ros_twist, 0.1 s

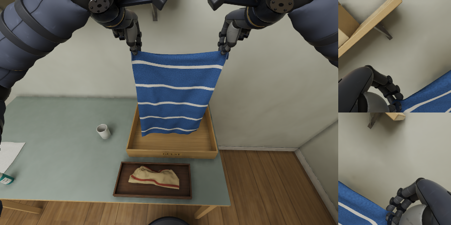R 545 -164 604, 21 0 -98, 98 0 21, 0, tips 19 44 121, 23 59 125, 5 52 122, -10 43 56, -22 42 51. L 548 99 603, 21 0 -98, -98 0 -21, 0, tips 14 -44 122, 24 -57 124, 6 -58 125, -10 -43 56, -22 -42 51. Base. Head 0 49. Camera 129 0 803, 66 0 -75, 0 -100 0

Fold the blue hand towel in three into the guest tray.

right_twist: {linear: {x: 0.000, y: 0.000, z: 0.000}, angular: {x: 0.00, y: 0.00, z: 0.00}}
right_gripper: {position: 0.000}
right_thumb: {thumb_x: 0.000, thumb_y: 0.000, thumb_z: 0.000}
right_index: {index_x: 0.000, index_y: 0.000, index_z: 0.000}
right_middle: {middle_x: 0.000, middle_y: 0.000, middle_z: 0.000}
right_ring: {ring_x: 0.000, ring_y: 0.000, ring_z: 0.000}
right_little: {little_x: 0.000, little_y: 0.000, little_z: 0.000}
left_twist: {linear: {x: 0.000, y: 0.000, z: 0.000}, angular: {x: 0.00, y: 0.00, z: 0.00}}
left_gripper: {position: 0.000}
left_thumb: {thumb_x: 0.000, thumb_y: 0.000, thumb_z: 0.000}
left_index: {index_x: 0.000, index_y: 0.000, index_z: 0.000}
left_middle: {middle_x: 0.000, middle_y: 0.000, middle_z: 0.000}
left_ring: {ring_x: 0.000, ring_y: 0.000, ring_z: 0.000}
left_little: {little_x: 0.000, little_y: 0.000, little_z: 0.000}
cmd_vel: {linear: {x: 0.000, y: 0.000}, angular: {z: 0.00}}
head: {pan: 0.00, tilt: 0.00}
